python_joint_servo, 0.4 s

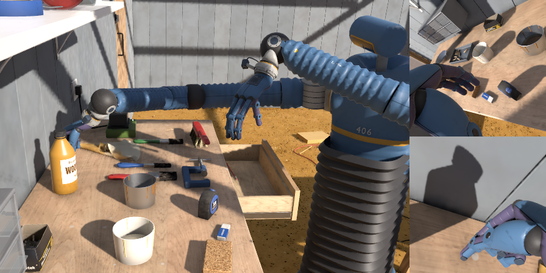R joints 90 53 -70 63 47 -76 79, 960 -687 184, 23 11 -97, 42 -91 0, 0, tips 17 36 143, 14 48 143, 6 36 76, -9 33 64. L joints 109 13 -75 93 65 -99 75, 741 -139 385, 0 0 -100, -100 0 0, 116, tips 15 27 139, 23 -111 142, 6 -111 142, -10 -112 137. Torso joints 241. Camera 1623 431 742, -73 -59 -35, -64 77 3
right.servo_j([1.574, 0.933, -1.221, 1.091, 0.824, -1.330, 1.371])
right.gripper.move(0.000)
right.move_thumb(0.017, 0.036, 0.143)
right.move_index(0.014, 0.048, 0.143)
right.move_middle(0.006, 0.036, 0.076)
right.move_ring(-0.009, 0.033, 0.064)
left.servo_j([1.907, 0.229, -1.315, 1.621, 1.132, -1.722, 1.302])
left.gripper.move(0.116)
left.move_thumb(0.015, 0.027, 0.139)
left.move_index(0.023, -0.111, 0.142)
left.move_middle(0.006, -0.111, 0.142)
left.move_ring(-0.010, -0.112, 0.137)
torso.move(0.241)

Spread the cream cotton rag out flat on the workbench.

right.servo_j([1.650, 0.982, -1.262, 1.180, 0.828, -1.528, 1.370])
right.gripper.move(0.029)
right.move_thumb(0.016, 0.007, 0.143)
right.move_index(0.015, 0.075, 0.143)
right.move_middle(0.005, 0.035, 0.081)
right.move_ring(-0.009, 0.031, 0.070)
left.servo_j([1.909, 0.228, -1.314, 1.621, 1.132, -1.723, 1.302])
